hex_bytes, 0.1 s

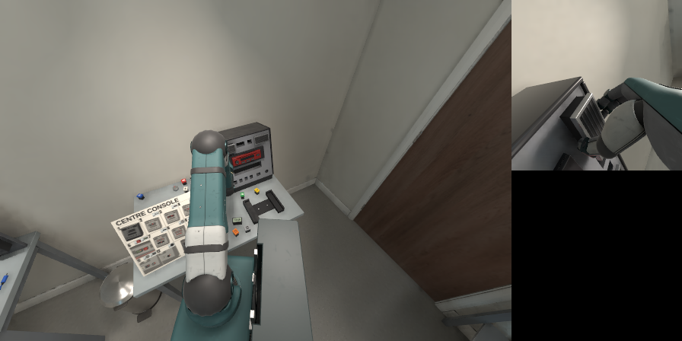R -162 577 742, 2 29 96, -13 -95 29, 43, tips 15 17 124, 21 74 126, 4 77 125. Base. Head -86 45. Camera 902, 0 70 71, 100 0 0

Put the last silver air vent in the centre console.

800800800800800800B4D800800800800800800800800800800800800800800
